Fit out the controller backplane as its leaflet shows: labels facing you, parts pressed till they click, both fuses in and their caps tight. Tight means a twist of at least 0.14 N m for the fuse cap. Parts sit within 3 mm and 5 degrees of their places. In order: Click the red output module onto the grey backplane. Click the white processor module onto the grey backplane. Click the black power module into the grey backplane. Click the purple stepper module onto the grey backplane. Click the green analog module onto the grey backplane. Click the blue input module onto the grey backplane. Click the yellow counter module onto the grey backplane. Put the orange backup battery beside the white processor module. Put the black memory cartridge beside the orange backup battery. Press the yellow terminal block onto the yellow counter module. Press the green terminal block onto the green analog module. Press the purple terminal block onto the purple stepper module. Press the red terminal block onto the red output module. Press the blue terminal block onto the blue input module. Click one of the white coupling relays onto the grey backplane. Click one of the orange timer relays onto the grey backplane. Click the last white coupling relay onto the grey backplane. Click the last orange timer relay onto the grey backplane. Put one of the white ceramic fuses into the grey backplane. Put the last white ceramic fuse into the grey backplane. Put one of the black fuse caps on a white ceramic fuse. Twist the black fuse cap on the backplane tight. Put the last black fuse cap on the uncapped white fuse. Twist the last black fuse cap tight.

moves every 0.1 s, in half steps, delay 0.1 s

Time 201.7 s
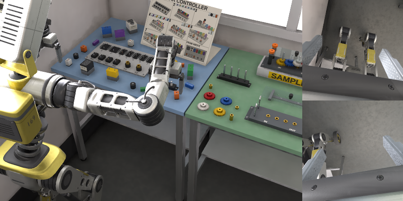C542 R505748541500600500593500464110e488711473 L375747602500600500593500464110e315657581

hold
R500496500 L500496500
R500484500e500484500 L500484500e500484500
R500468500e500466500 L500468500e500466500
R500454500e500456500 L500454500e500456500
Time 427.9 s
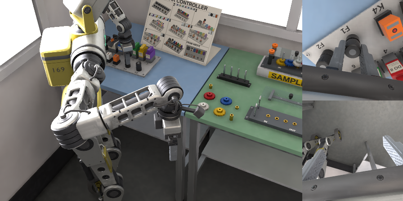C542 R504722445500600500510500400110e436684428 L458797659500600500485500599027e419687686

L499500502502584501500
L500500500500556500500e497500501
L500500500500530500500
L500500500502512501500
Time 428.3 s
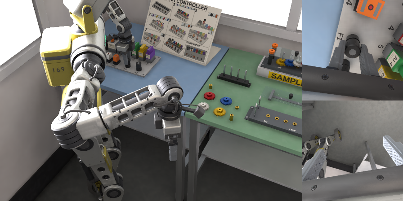C542 R504722445500600500510500400110e436684428 L458797659500600499545500589027e419687686

hold
L499500502500500500500
hold
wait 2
L500500500500500500515
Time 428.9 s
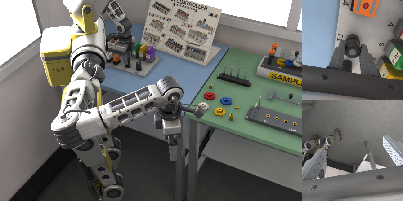C542 R504722445500600500510500400110e436684428 L458797659500600500549500587027e419687686

hold
hold
hold
L500500500500484500500
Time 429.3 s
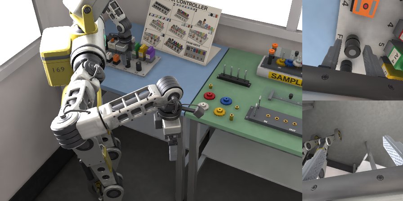C542 R504722445500600500510500400110e436684428 L458797659500600500549500587042e419687686

L500500500500458500500
L500500500500428500500
L500500500500404500500
L500500500500390500500
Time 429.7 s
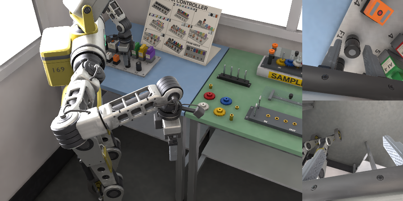C542 R504722445500600500510500400110e436684428 L458797660500600500514500599042e419687686

L500500500502384501500
L500500500502382501500
L498500499500384500500
L501500498500384500500
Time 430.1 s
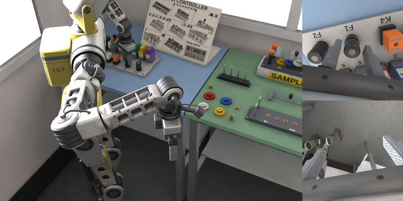C542 R504722445500600500510500400110e436684428 L458797660500600500435500576042e418688686

L500500500500384500500
L500500500500384500500
L500500500500384500500e491506500
L500500500500384500500
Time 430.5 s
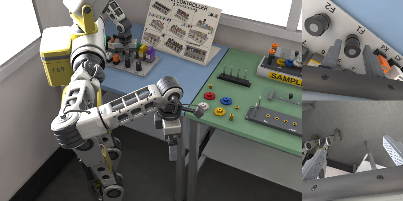C542 R504722445500600500510500400110e436684428 L458797659500600500400500501042e418688686

L500500500500384500500
L500500500502384501500
L500500500502384501500
L500500500500384500500
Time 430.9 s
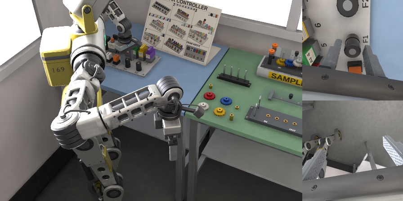C542 R504722445500600500510500400110e436684428 L458797659500600500433500426042e417689686

L500500500500384500500
L500500500500384500500
L500500500500384500500
L500500500500384500500
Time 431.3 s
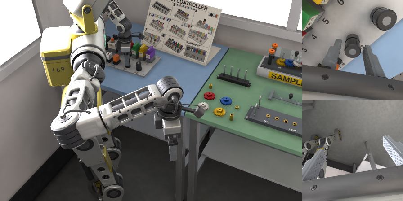C542 R504722445500600500510500400110e436684428 L458797659500600500512500401042e416690686

L500500500500384500500
L500500500500386500500
L500500500500394500500
L500500500500414500500e491506500
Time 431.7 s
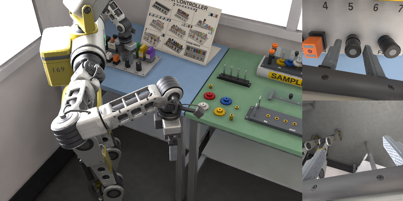C542 R504722445500600500510500400110e436684428 L458797659500600500582500442042e416690686

L500500500500444500500
L500500500500470500460
L498500499500488500460
L500500500500498500460
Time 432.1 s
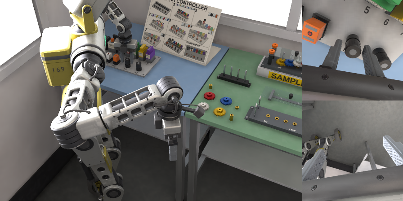C542 R504722445500600500510500400110e436684428 L458797659500600500597500476027e415691686

hold
L498500499500516500500
L498500499500542500500
L498500499500572500500
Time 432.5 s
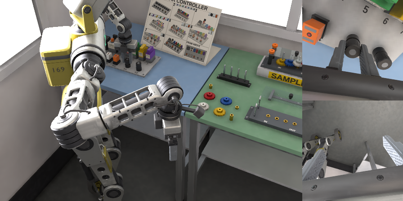C542 R504722445500600500510500400110e436684428 L458797659500600500595500468027e415691686

L498500499500598500500
L497500501500612500500
L498500499500616500500
L498500499500616500500
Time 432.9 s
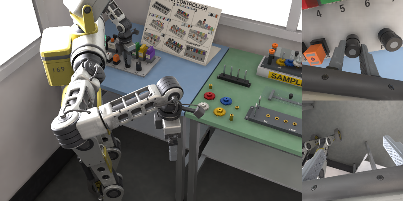C542 R504722445500600500510500400110e436684428 L458797659500600500550500414027e415690686

L498500499500618500500
L497500501500618500500
L497500501500616500500
L497500501500616500500
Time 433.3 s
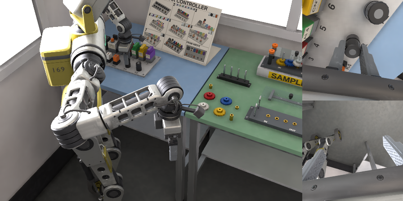C542 R504722445500600500510500400110e436684428 L458797659500600500468500405027e416689686

L498500499500616500500
L498500499499616502500
L497500501499616502500
L497500501499616502500e500498500
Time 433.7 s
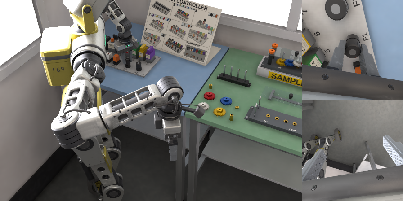C542 R504722445500600500510500400110e436684428 L458797659500600500408500462027e417689686

L497500501499616502500
L497500501499616502500
L497500501499616502500
L497500501500616500500
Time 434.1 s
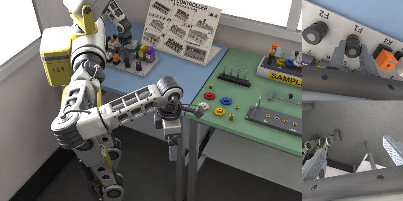C542 R504722445500600500510500400110e436685428 L458797659500600500410501544027e418688686

L497500501502616501500
L497500501501616503500e502500501
L497500501502616501500
L497500501502612501500
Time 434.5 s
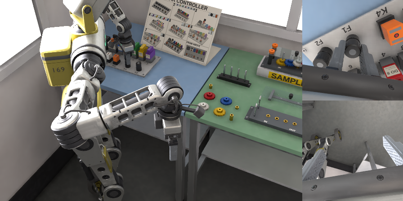C542 R504722445500600500510500400110e436684428 L458797659500600500474500597027e419688686

L497500501502606501500
L497500501502586501500
L499500502502558501500
L499500502502530501500
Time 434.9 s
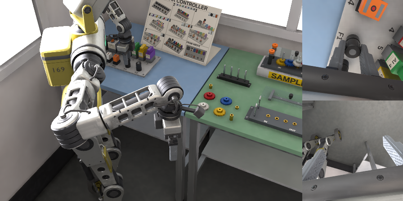C542 R504722445500600500510500400110e436684428 L458798659500600500542500591027e419687686

hold
L497500501502502501500
hold
hold
L497500501502500501515
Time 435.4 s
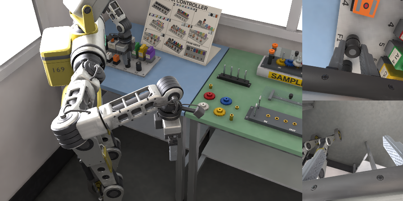C542 R504722445500600500510500400110e436684428 L458798659500600499549500587027e420687686

hold
hold
hold
L503500499500484500500
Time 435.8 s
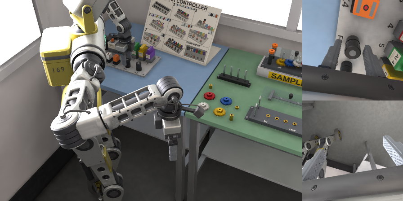C542 R504722445500600500510500400110e436684428 L457798660500600500549500587042e420687686

L502500501500456500500
L500500500500426500500
L500500500500402500500e491506500
L500500500501388498500
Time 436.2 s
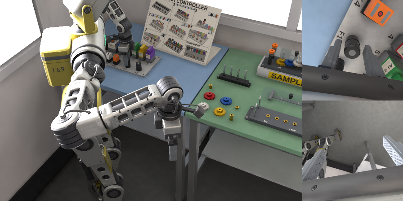C542 R504722445500600500510500400110e436684428 L458798659500600500513500599042e420687686

L500500500501382498500
L500500500500382500500
L501500498500382500500
L501500498500382500500
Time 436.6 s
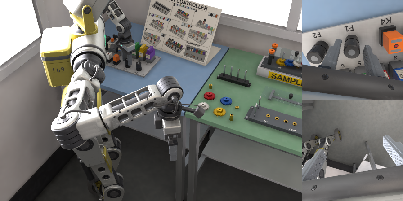C542 R504722445500600500510500400110e436685428 L458798660500600500433500575042e418688686

L500500500500382500500
L499500502500382500500
L502500501500382500500
L500500500500382500500
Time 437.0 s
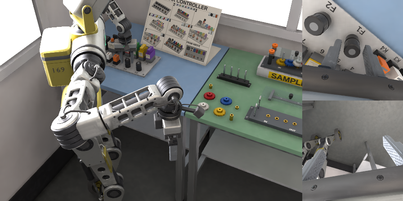C542 R504722445500600500510500400110e436685428 L458797660500600500400500498042e417689686

L500500500500380500500
L500500500500382500500
L500500500500382500500
L500500500500382500500
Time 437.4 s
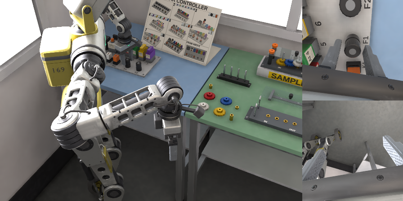C542 R504722445500600500510500400110e436685428 L458798659500600500437500422042e417689686

L500500500500382500500
L498500499500382500500e491508500
L500500500500382500500
L502500501500382500500
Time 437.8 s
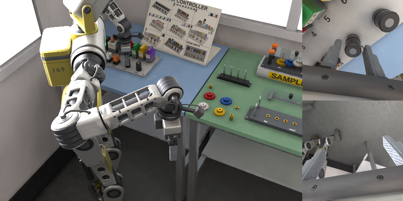C542 R504722445500600500510500400110e436684428 L458797659500600500518500402042e416690686

L498500499500382500500
L500500500500386500500
L500500500500392500500
L500500500500412500500
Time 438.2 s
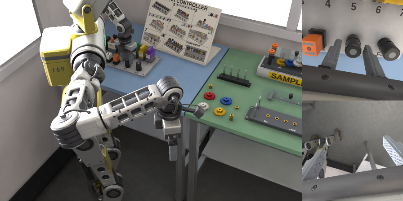C542 R504722445500600500510500400110e436684429 L458798660500600500586500449042e415690686

L500500500500442500500
L500500500500470500460
L500500500500488500460
L498500499500498500473
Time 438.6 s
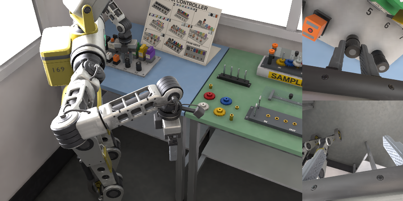C542 R504722445500600500510500400110e436684428 L458798659500600500599500484027e415691686

hold
L498500499500516500500
L498500499500544500500
L498500499500574500500
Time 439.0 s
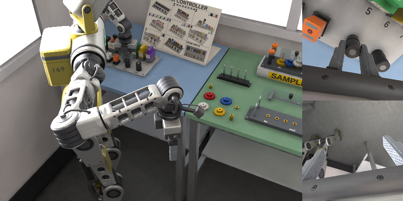C542 R504722445500600500510500400110e436684429 L458798659500600500597500476027e415691686

L498500499500600500500
L498500499500614500500
L498500499500618500500
L498500499500620500500
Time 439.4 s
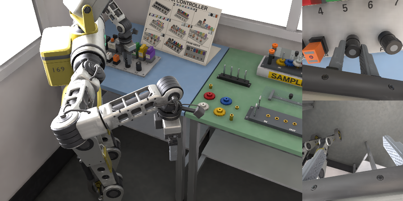C542 R504722445500600500510500400110e436684429 L458798659500600500557500418027e416690686

L497500501500620500500
L497500501499620502500
L497500501499618502500e496502500
L497500501500618500500
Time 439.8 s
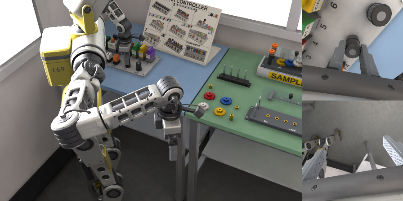C542 R504722445500600500510500400110e436684428 L458798659500600500474500403027e417689686

L497500501500620500500
L497500501499620502500
L497500501499618502500
L497500501500618500500
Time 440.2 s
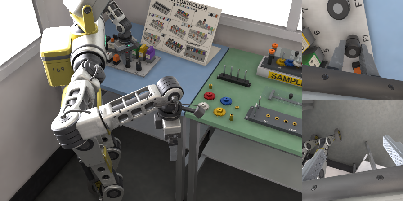C542 R504722445500600500510500400110e436684428 L458798659500600500409500458027e417689686

L497500501502618501500
L497500501502620501500
L499500502499620502500
L499500502502618501500
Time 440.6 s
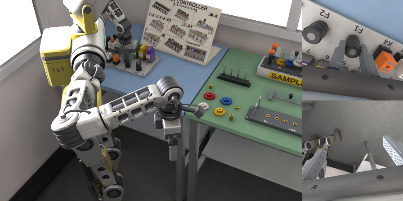C542 R504722445500600500510500400110e436684428 L458798659500600500409500542027e418689686

L499500502502618501500
L499500502500618500500
L499500502500620500500
L497500501502618501500
